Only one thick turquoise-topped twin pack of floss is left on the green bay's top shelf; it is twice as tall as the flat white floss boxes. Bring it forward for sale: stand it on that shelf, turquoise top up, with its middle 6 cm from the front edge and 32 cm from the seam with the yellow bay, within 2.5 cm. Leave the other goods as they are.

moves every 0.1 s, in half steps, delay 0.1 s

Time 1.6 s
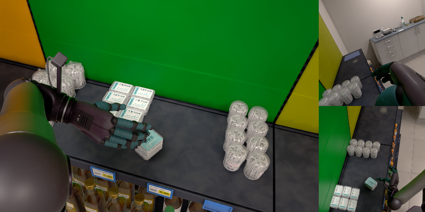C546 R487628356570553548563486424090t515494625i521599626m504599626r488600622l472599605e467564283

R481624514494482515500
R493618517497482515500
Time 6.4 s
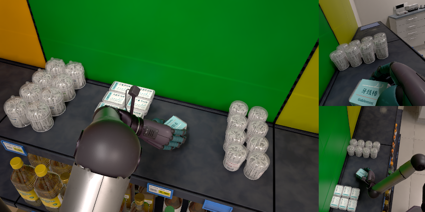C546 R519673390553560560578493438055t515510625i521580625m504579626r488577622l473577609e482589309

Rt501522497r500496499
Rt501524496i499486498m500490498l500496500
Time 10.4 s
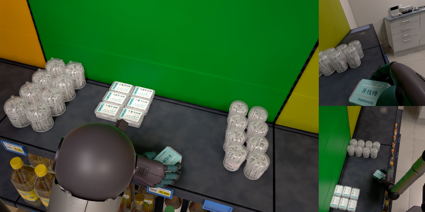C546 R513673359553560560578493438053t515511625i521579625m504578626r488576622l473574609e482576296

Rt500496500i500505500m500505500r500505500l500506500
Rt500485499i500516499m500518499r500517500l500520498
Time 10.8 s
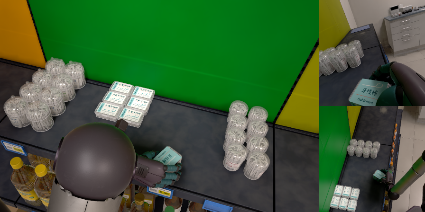C546 R513673359553560560578493438076t515500625i521591625m504590626r487589622l472591609e482576296

Rm500504500l500504498
Rr500502500
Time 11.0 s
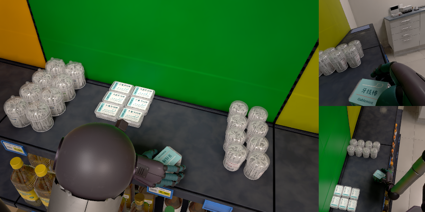C546 R513673359553560560578493438088t515495624i521598625m504598626r488597622l473595607e482576296

R499498497
R497490493t500501500
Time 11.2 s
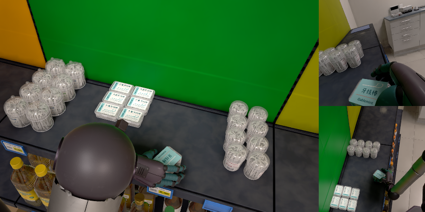C546 R513673359553560560578493438088t515495625i521598625m504598626r487598622l473596607e482576296

R492480490
R485460483
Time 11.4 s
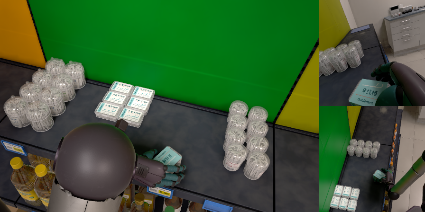C546 R513672358553560560578493438088t515496625i521598625m504598626r487599622l473596607e481575295

R478442472
R467420460
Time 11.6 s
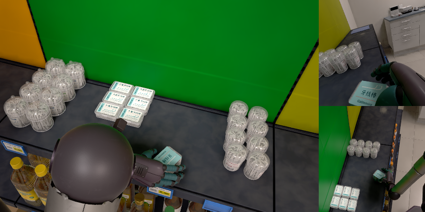C546 R512669357553560560578493438087t515496625i521598625m504598626r487599622l473596607e480572291

R458408449499500502500
R454408444
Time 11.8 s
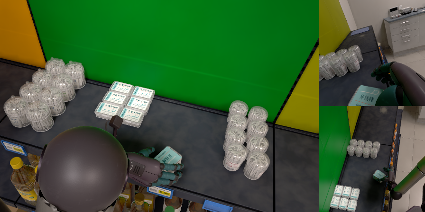C546 R509662354553560560578493438087t515496625i521598625m504598626r487599622l473596607e478567284

R457420446497500501500
R465442459
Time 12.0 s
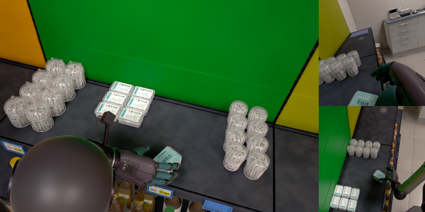C546 R505654349552561560578493438087t515496625i521598625m504598626r487599622l473596607e475562277

R476460471
R487478484
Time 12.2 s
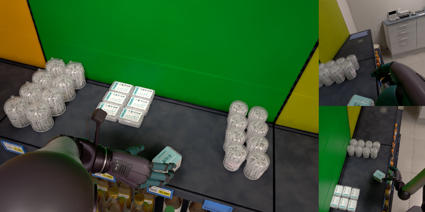C546 R502650346552561559578493438087t515496625i521598625m504598626r487599622l473596607e473560272

R494490491
hold
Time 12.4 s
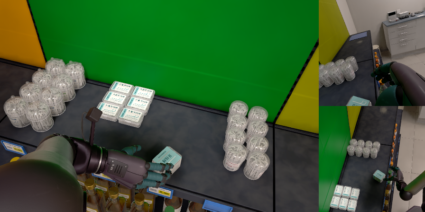C546 R501648345552561559578493438087t515496625i521598625m504598626r487599622l473596607e472560271

hold
hold
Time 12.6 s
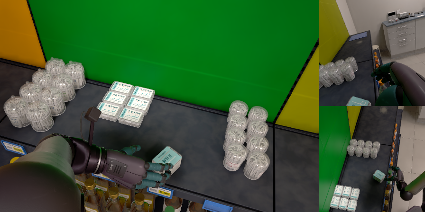C546 R501648345552561559578493438087t515496625i521598625m504598626r487599622l473596607e472560271

hold
hold
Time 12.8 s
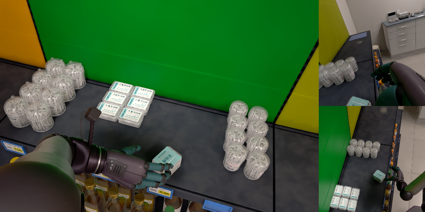C546 R501648345552561559578493438087t515496625i521598625m504598626r487599622l473596607e472560271

hold
hold
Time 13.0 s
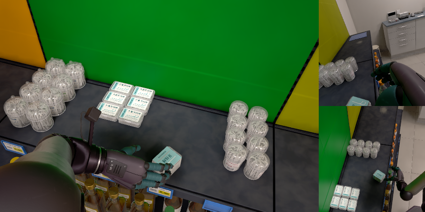C546 R501648345552561559578493438087t515496625i521598625m504598626r487599622l473596607e472560271

hold
hold
